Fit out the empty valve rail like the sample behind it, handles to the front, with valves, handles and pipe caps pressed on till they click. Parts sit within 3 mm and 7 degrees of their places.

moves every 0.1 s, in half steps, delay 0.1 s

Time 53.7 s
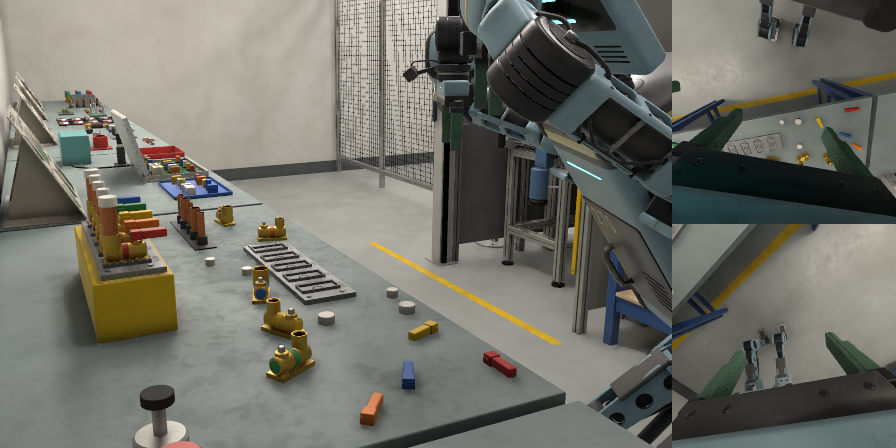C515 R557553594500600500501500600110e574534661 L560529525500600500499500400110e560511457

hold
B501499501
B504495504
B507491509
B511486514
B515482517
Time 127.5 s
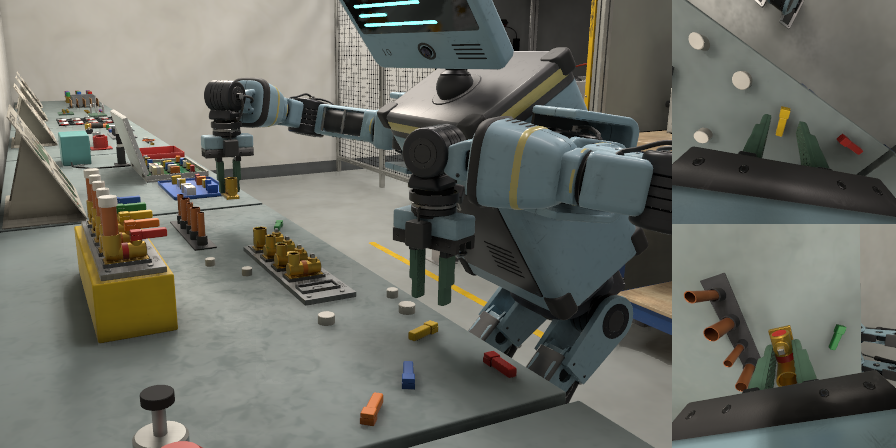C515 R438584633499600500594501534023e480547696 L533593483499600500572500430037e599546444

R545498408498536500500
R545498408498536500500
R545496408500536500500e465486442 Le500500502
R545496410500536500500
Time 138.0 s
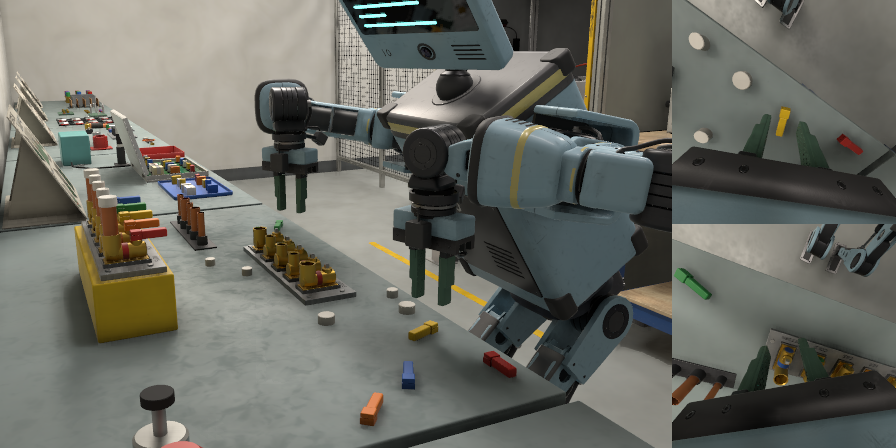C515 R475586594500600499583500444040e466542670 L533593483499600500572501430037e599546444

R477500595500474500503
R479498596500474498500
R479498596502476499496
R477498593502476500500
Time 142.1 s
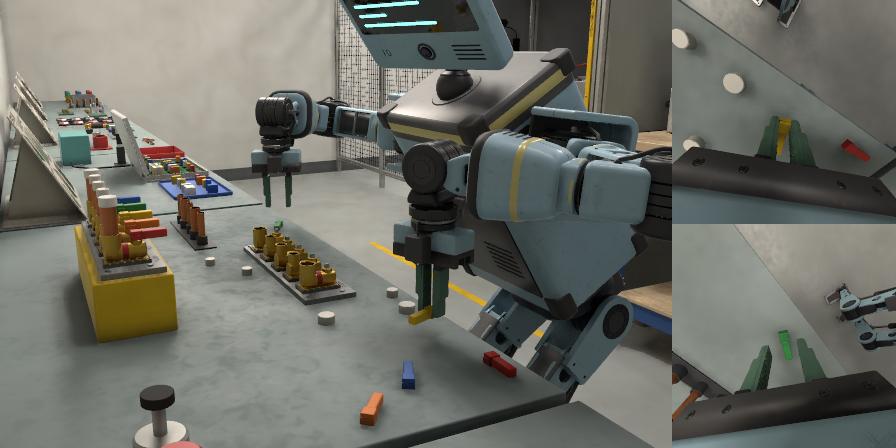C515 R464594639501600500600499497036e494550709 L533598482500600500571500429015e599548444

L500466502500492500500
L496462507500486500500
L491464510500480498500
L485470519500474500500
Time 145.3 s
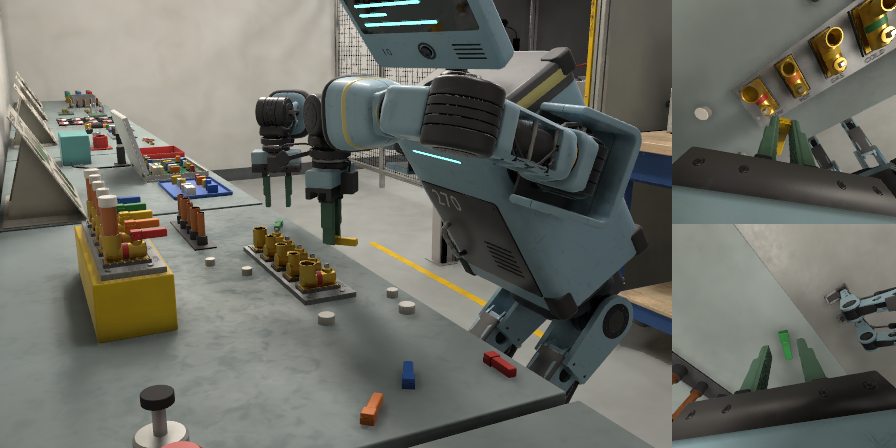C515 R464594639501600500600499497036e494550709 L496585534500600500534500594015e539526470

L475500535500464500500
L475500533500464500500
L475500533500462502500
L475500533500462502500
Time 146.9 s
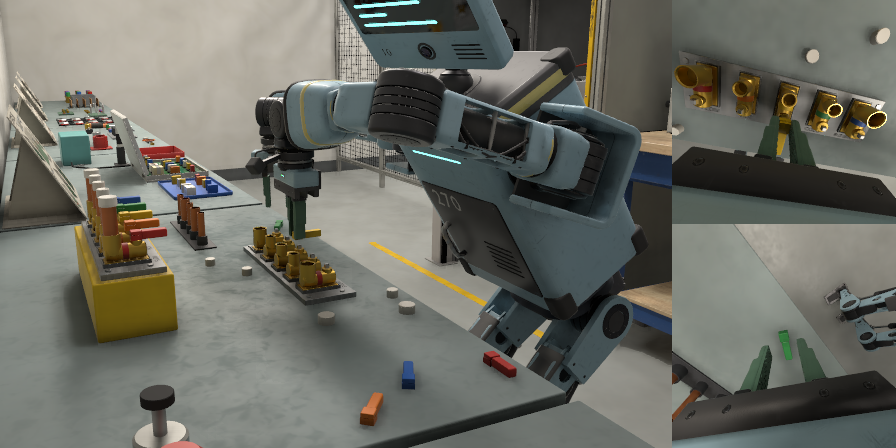C515 R464594639501600500600499497036e494550709 L480589555500600501459499591015e524525492

hold
hold
L500500500
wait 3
L502502500
L504504501498498500500
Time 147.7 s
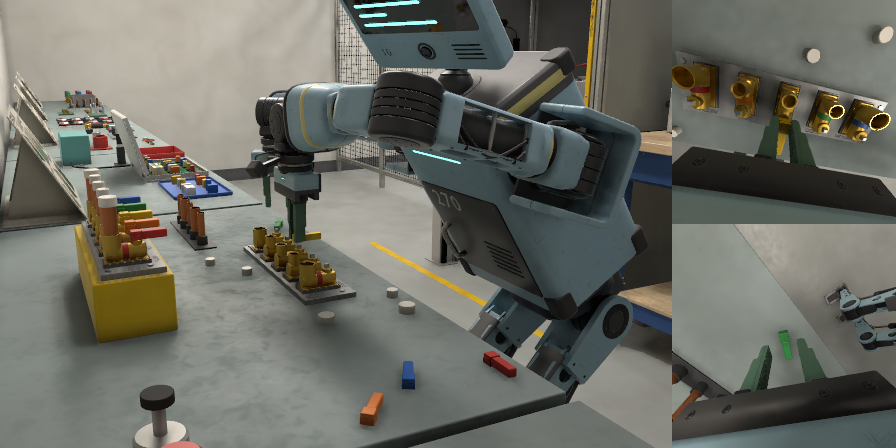C515 R464594639501600500600499497036e494550709 L480590555500600501459499591015e524526492

L504506501
L501504502500500500500
hold
hold
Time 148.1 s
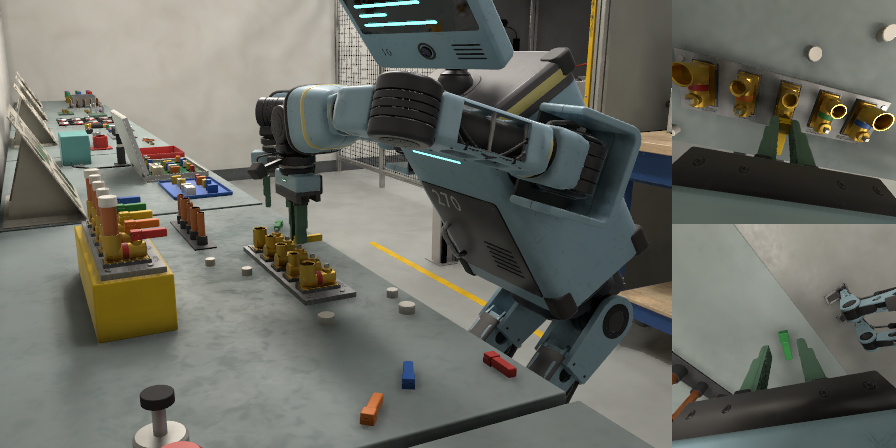C515 R464594639501600500600499497036e494550709 L481591556500600500458500591015e523526492

hold
L500504500
L500510500
L500514500
L500514500
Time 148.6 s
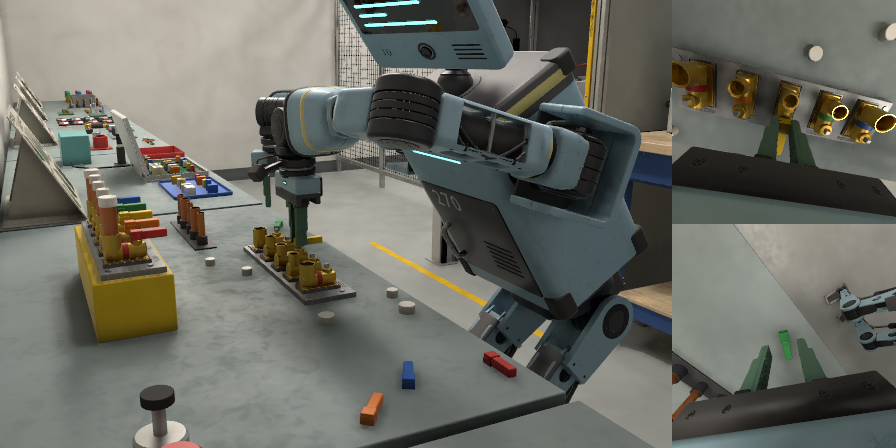C515 R464594639501600500600499497036e494550709 L481592556500600500458500591015e523526492

L500512500
L500514500
L500514500
hold
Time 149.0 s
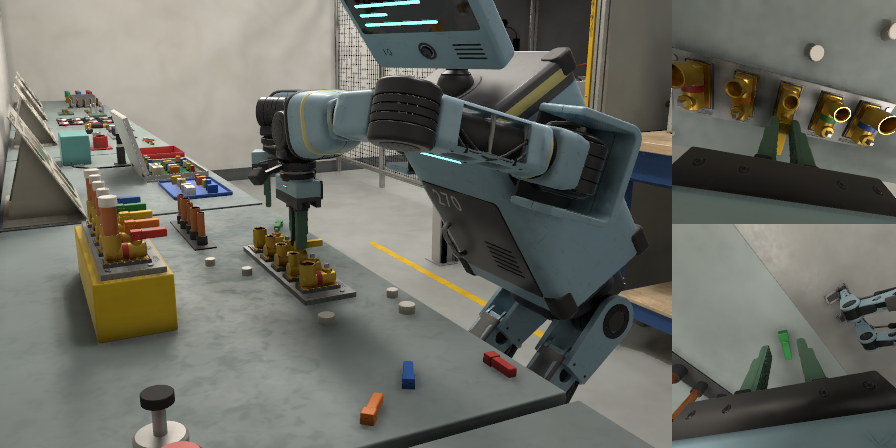C515 R464593639501600500600499497036e494550709 L481594556500600500458500591015e523527492

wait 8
L498504500
L498506500
hold
L500502500
L500498500
L500496500
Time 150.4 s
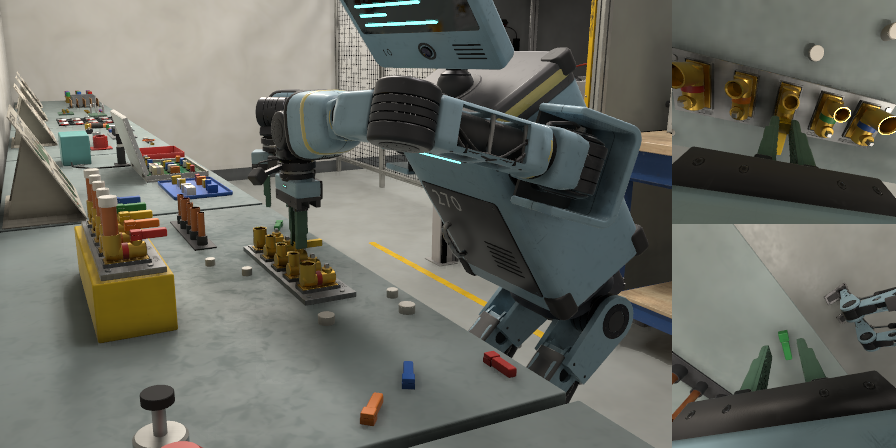C515 R464593639501600500600499497036e494550709 L481594556500600500458500591015e523527492

hold
hold
hold
hold
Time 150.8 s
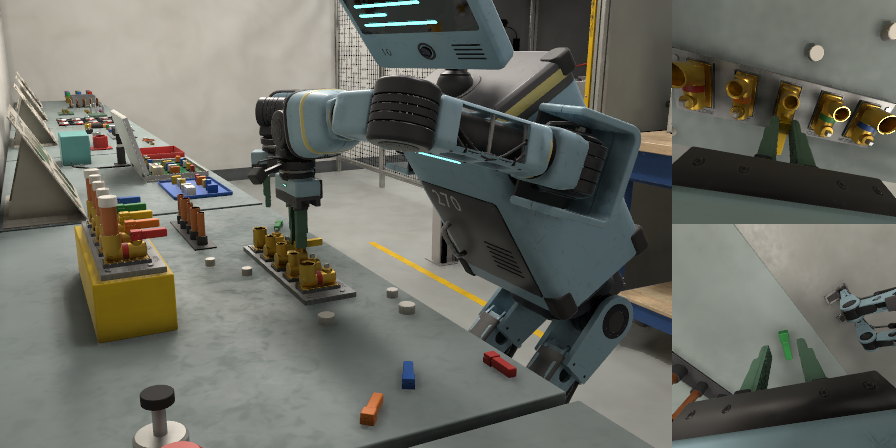C515 R464593639501600500600499497036e494550709 L481593556500600500458500591015e523527492

hold
L500496500
hold
L500496500
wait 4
L500494500
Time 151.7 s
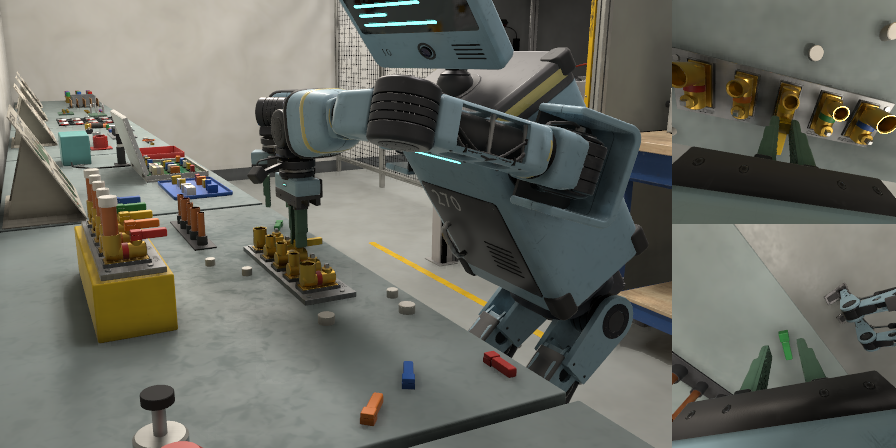C515 R464594639501600500600499497036e494550709 L481593556500600500458500591015e523527492

L500490500
L498488500
L500490500
hold
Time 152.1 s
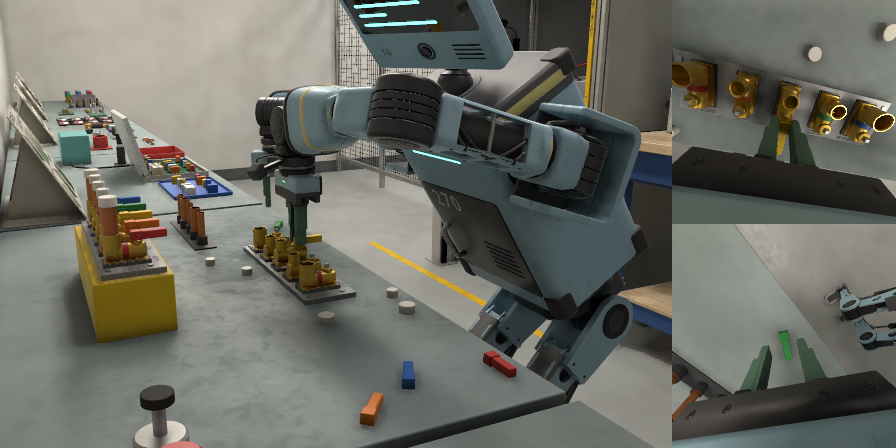C515 R464594639501600500600499497036e494550709 L480591555500600500458500591015e523526492

L500496500
L500498500
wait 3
L500502500
L500506500
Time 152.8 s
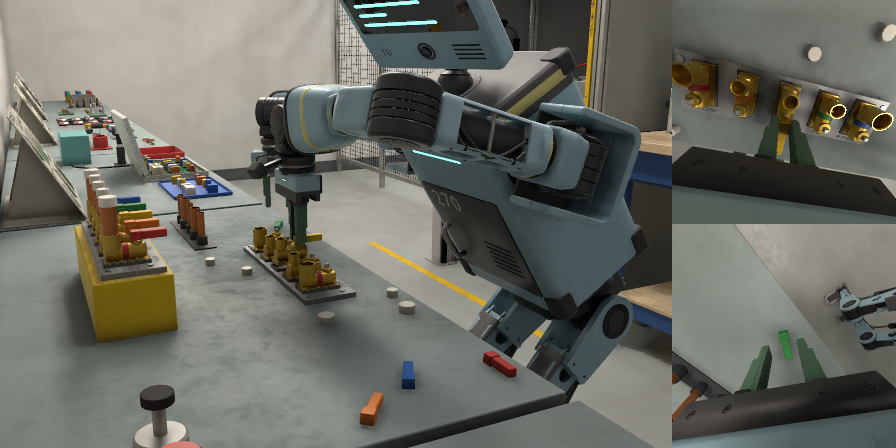C515 R464594639501600500600499497036e494550709 L480591556500600500458500591015e523526492

L502510500
L502512500
L500512500
L500514500
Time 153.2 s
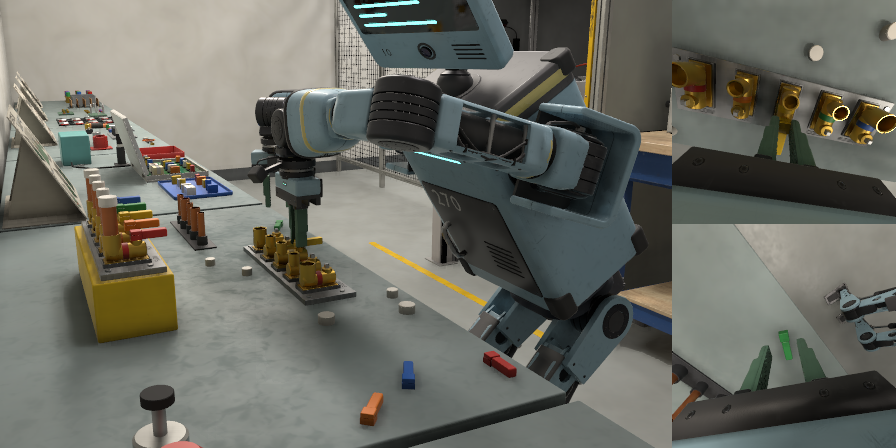C515 R464594639501600500600499497036e494550709 L481593556500600500458500591015e523527492

L500514500
L500516500
L500518500
hold
hold
L500520500
hold
hold
L500518500
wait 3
L500520500
L498522500
L498524500
L498526500
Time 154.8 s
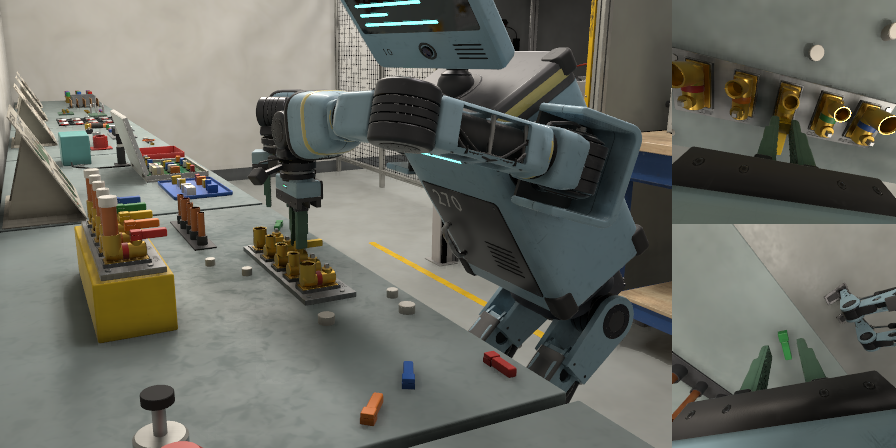C515 R464593639500600500600500497036e494550709 L481594556500600500458500591015e523528492

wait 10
L498508500
L498512500
L499510498
L500504498
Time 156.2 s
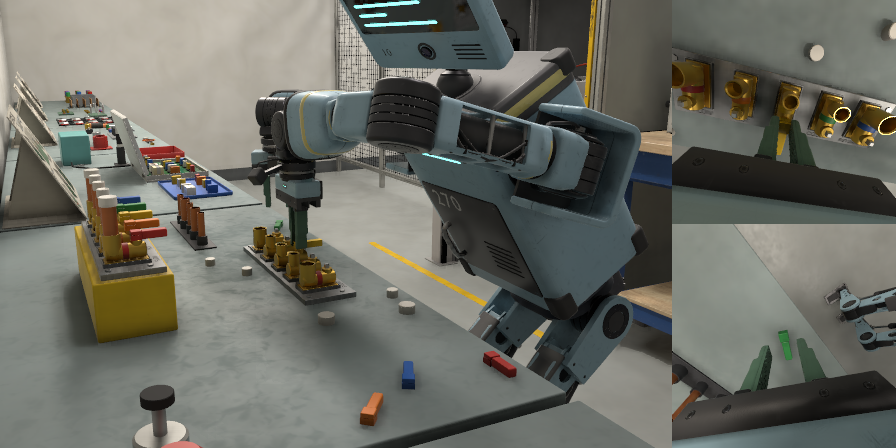C515 R464593639501600500600499497036e494550709 L481594556500600500458500591015e523528492

L499498498
L500494500
L500492500
hold
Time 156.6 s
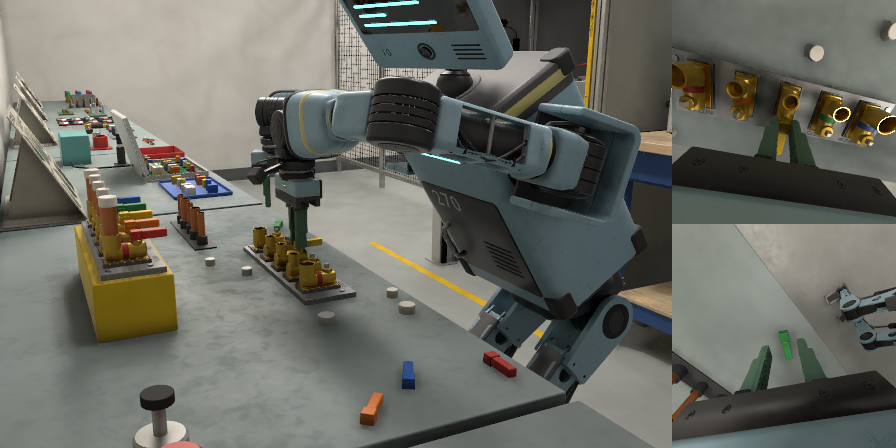C515 R464593639501600500600499496036e494550709 L481593555500600500458500591015e523527492

hold
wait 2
L500492500
L500486500
L500478500
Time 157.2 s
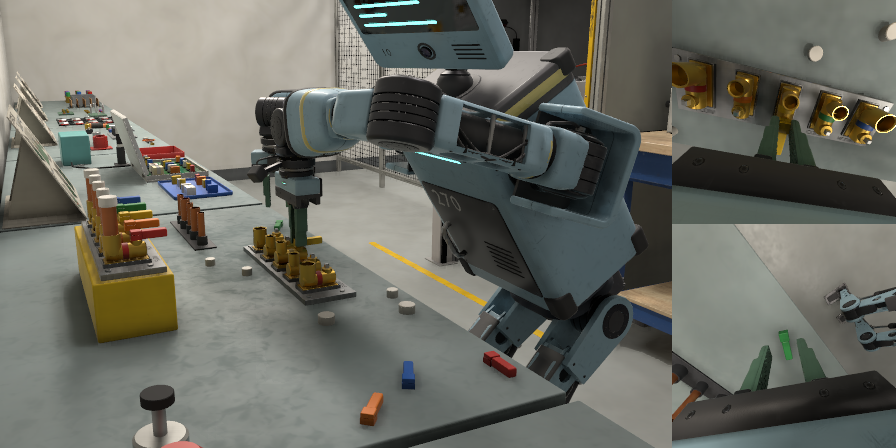C515 R464593639501600500600499497036e494550709 L480592555500600500458500591015e523527492

L500472500
L500472500
L500476500
L500482500
